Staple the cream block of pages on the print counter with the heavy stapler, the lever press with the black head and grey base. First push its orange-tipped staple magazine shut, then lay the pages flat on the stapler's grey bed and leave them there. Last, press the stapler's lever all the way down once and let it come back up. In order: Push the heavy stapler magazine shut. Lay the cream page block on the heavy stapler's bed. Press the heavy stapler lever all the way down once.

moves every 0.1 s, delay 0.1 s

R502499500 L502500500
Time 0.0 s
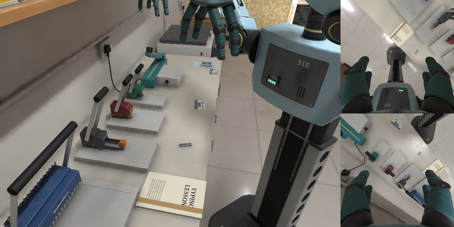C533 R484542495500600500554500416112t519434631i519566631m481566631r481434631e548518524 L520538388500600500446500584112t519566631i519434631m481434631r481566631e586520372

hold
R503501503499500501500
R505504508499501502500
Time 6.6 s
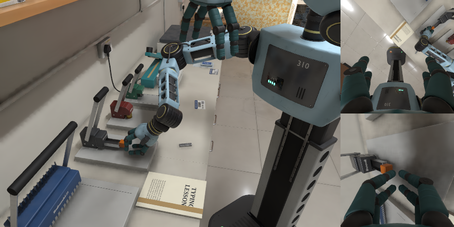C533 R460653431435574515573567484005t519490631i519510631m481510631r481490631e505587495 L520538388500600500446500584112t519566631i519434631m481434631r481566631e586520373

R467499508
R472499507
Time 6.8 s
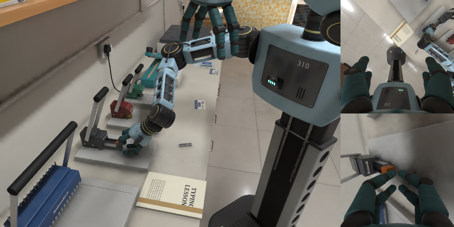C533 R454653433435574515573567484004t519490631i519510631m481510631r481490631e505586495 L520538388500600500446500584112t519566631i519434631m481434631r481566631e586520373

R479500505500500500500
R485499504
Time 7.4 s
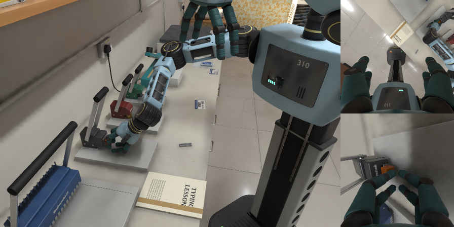C533 R445653435435575515573567484004t519490631i519510631m481510631r481490631e505586495 L520538388500600500446500584112t519566631i519434631m481434631r481566631e586520373

Rt500498501
R501498500
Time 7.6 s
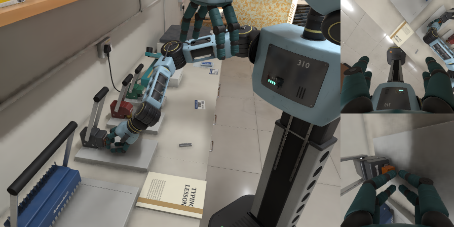C533 R445653435435575515573567484002t519492630i519510631m481510631r481490631e505586495 L520538388500600500446500584112t519566631i519434631m481434631r481566631e586520373

R508490498500500499500t500496502
R515480496
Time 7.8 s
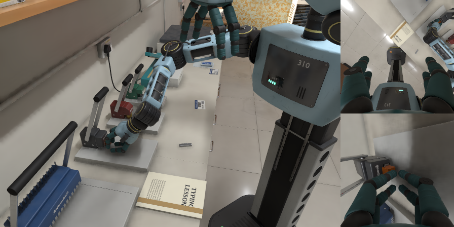C533 R445653435435575515573567484002t519492630i519510631m481510631r481490631e505585495 L520538388500600500446500584112t519566631i519434631m481434631r481566631e586520373

R522472494499500498500t500496501
R524472495499500497500t500500499
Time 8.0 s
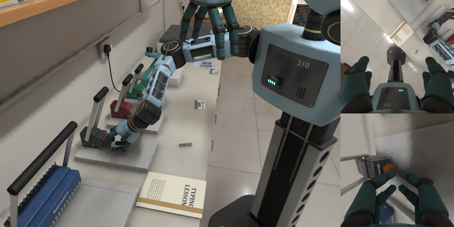C533 R447649434436575515573566484006t519489632i519510631m481510631r481490631e505584496 L520538388500600500446500584112t519566631i519434631m481434631r481566631e586520373

R519479497t500501499
R511488498
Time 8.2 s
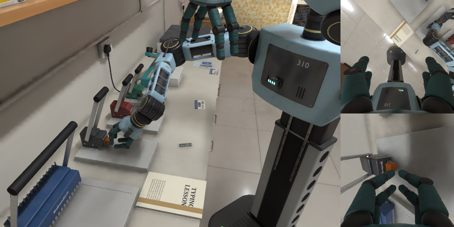C533 R451645433437576514574565483006t519488631i519510631m481510631r481490631e505583498 L520538388500600500446500584112t519566631i519434631m481434631r481566631e586520372

Rt500501500
hold
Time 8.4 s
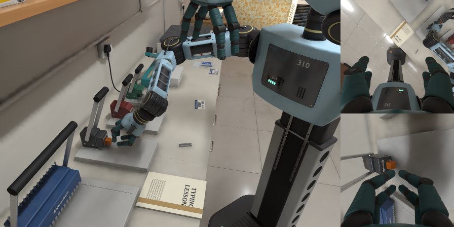C533 R453643433437577514575564483005t519489631i519510631m481510631r481490631e505582498 L520538388500600500446500584112t519566631i519434631m481434631r481566631e586520373

hold
hold
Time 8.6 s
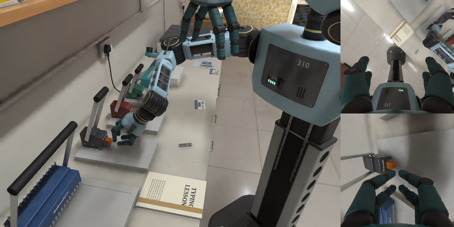C533 R453643433437577514575564483005t519489631i519510631m481510631r481490631e504582498 L520538388500600500446500584112t519566631i519434631m481434631r481566631e586520373

R506498498500497499500t500489500i500512500m500512500r500488500
R511497496500494498500t500478500i500524500m500524500r500476500
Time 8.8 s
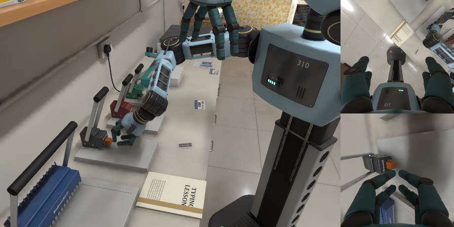C533 R453643433437577514575564483005t519489631i519510631m481510631r481490631e505582498 L520538388500600500446500584112t519566631i519434631m481434631r481566631e586520372

R519495494501488495500t500466500i500534500m500534500r500466500
R526493491501483492500t500462499i500539499m500539499r500461499
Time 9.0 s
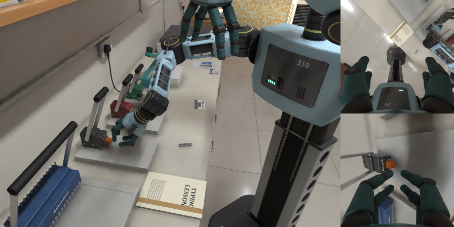C533 R454643432438578512576563486032t519476632i519523632m481523632r481477632e505582499 L520538388500600500446500584112t519566631i519434631m481434631r481566631e586520372

R529490489501479490500t500467500i500534500m500534500r500466500
R530489487501478489500i500524499m500524499r500476499
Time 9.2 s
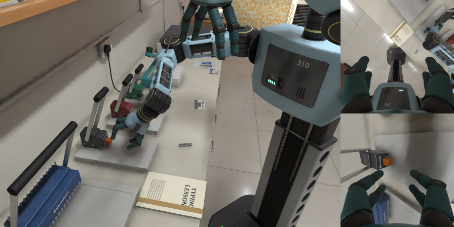C533 R459642431441580506580559495078t519452632i519546632m481546632r481454632e505581502 L520538388500600500446500584112t519566631i519434631m481434631r481566631e586520373

R530490485501477489500t500488500i500515499m500515499r500485499
R530493484501477488500t500494499e501492507
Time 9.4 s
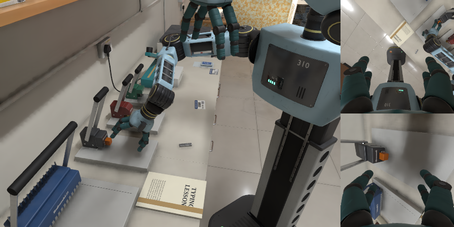C533 R464640429445584499584555505106t519438632i519561632m481561632r481439632e506579504 L520538388500600500446500584112t519566631i519434631m481434631r481566631e586520373

R529495483501476488500e500492504
R528496482501477489500
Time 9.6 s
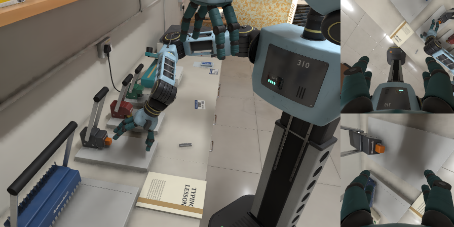C533 R468639426451587493586549517112t519435631i519565631m481565631r481435631e506578505 L520538388500600500446500584112t519566631i519434631m481434631r481566631e586520372

R528498480503477490500
R528499479504477491500
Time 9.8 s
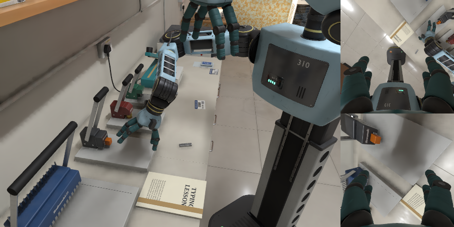C533 R473639423458590488585543529112t519434631i519566631m481566631r481434631e505577504 L520538388500600500446500584112t519566631i519434631m481434631r481566631e586520372

R527502477506476491500
R526504475507477492500
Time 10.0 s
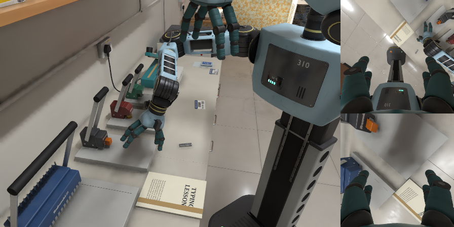C533 R477639420465592485583538541112t519434631i519566631m481566631r481434631e505577502 L520538388500600500446500584112t519566631i519434631m481434631r481566631e586520372

R524508473508477493500
R523510472508477493500
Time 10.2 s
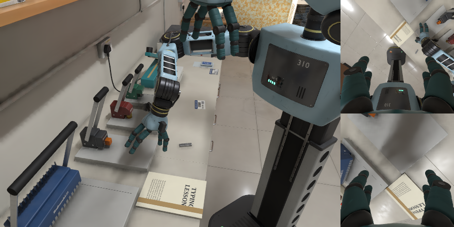C533 R481640415471595485578532553112t519434631i519566631m481566631r481434631e504578498 L520538388500600500446500584112t519566631i519434631m481434631r481566631e586520372

R523511471508476493500
R523511470508477493500
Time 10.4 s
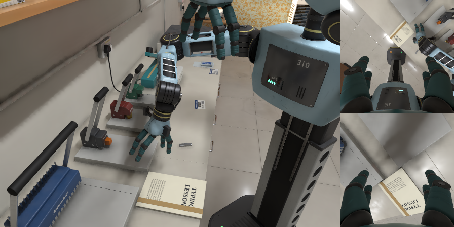C533 R485642411477596486571527565112t519434631i519566631m481566631r481434631e503579492 L520538388500600500446500584112t519566631i519434631m481434631r481566631e586520373

R523512470507477493500
R522512470507477493500
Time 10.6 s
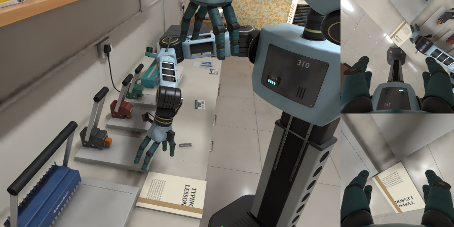C533 R489644406482598488563520575112t519434631i519566631m481566631r481434631e503580486 L520538388500600500446500584112t519566631i519434631m481434631r481566631e586520373

R522512470507477493500
R522511470508477494500
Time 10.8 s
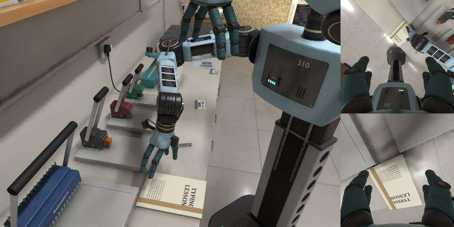C533 R492646401488599490553515584112t519434631i519566631m481566631r481434631e503581480 L520538388500600500446500584112t519566631i519434631m481434631r481566631e586520373

R523510470508477494500
R522509472507477494500
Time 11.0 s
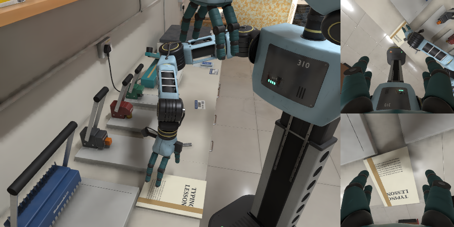C533 R496648396493600494542509590112t519434631i519566631m481566631r481434631e504581473 L520538388500600500446500584112t519566631i519434631m481434631r481566631e586520373

R518507477505481495500
R513505484504487496500
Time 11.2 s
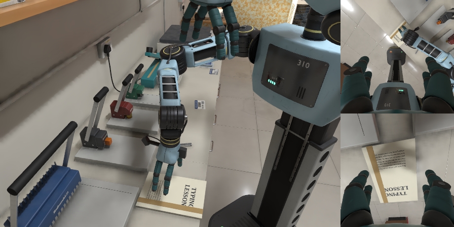C533 R499650391497600498530503595112t519434631i519566631m481566631r481434631e505582467 L520538388500600500446500584112t519566631i519434631m481434631r481566631e586520373

R507503492502493498500
R504501497
